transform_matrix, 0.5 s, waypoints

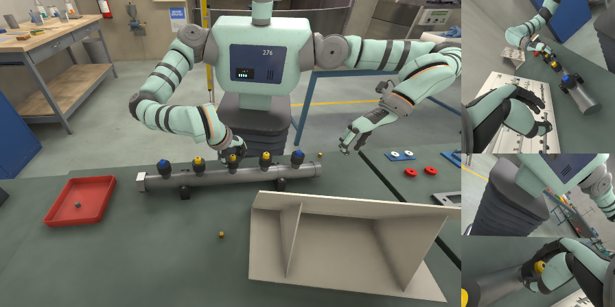R 413 -30 108, 1 0 -100, -78 63 -1, 30, tips 13 18 104, 20 61 105, 5 61 104. L 396 277 189, 0 0 -100, -50 87 0, 25, tips 13 -21 105, 20 -58 106, 6 -58 106. Base. Camera 860 45 528, -75 -13 -65, -18 98 0
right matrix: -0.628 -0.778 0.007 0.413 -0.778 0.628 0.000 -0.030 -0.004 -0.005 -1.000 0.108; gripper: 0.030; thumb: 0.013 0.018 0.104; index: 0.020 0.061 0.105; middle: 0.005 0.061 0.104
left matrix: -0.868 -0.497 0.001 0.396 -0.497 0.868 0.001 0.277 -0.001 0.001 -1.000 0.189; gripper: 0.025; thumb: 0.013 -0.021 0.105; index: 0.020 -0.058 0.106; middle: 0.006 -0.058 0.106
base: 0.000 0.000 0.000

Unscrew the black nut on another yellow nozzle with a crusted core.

right matrix: 0.403 -0.915 0.004 0.411 -0.915 -0.403 -0.003 -0.029 0.004 -0.003 -1.000 0.109; gripper: 0.014; thumb: 0.018 0.061 0.083; index: 0.018 0.038 0.098; middle: 0.005 0.040 0.096
left matrix: -0.868 -0.497 0.001 0.395 -0.497 0.868 -0.001 0.279 -0.001 -0.001 -1.000 0.189; gripper: 0.024
